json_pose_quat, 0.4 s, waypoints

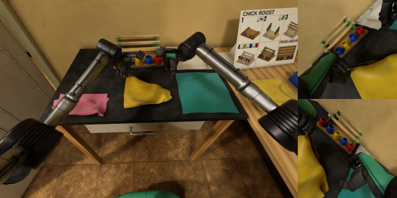R 647 -137 879, 2 0 -100, 99 17 2, 52, tips 15 13 124, 21 80 125, 4 81 126, -12 81 122, -28 83 109. L 655 76 858, 0 0 -100, -99 13 0, 0, tips 17 -47 121, 21 -60 126, 4 -53 124, -12 -51 122, -28 -53 109. Base. Head -3 42. Camera 142 -5 1280, 64 -4 -76, -5 -100 1
{"right": {"position": [0.647, -0.137, 0.879], "rotation": [0.006, 0.646, 0.764, 0.006], "gripper": 0.052, "thumb": [0.015, 0.013, 0.124], "index": [0.021, 0.080, 0.125], "middle": [0.004, 0.081, 0.126], "ring": [-0.012, 0.081, 0.122], "little": [-0.028, 0.083, 0.109]}, "left": {"position": [0.655, 0.076, 0.858], "rotation": [0.001, -0.661, 0.751, -0.001], "gripper": 0.000, "thumb": [0.017, -0.047, 0.121], "index": [0.021, -0.060, 0.126], "middle": [0.004, -0.053, 0.124], "ring": [-0.012, -0.051, 0.122], "little": [-0.028, -0.053, 0.109]}, "base": [0.000, 0.000, 0.000], "head": [-0.052, 0.733]}

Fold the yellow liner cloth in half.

{"right": {"position": [0.665, -0.137, 0.882], "rotation": [0.005, 0.645, 0.764, 0.006], "middle": [0.004, 0.080, 0.126]}, "left": {"position": [0.696, 0.076, 0.850], "rotation": [0.003, -0.661, 0.750, -0.003], "thumb": [0.019, -0.065, 0.111], "index": [0.020, -0.042, 0.119], "middle": [0.005, -0.049, 0.122], "ring": [-0.012, -0.052, 0.122]}}
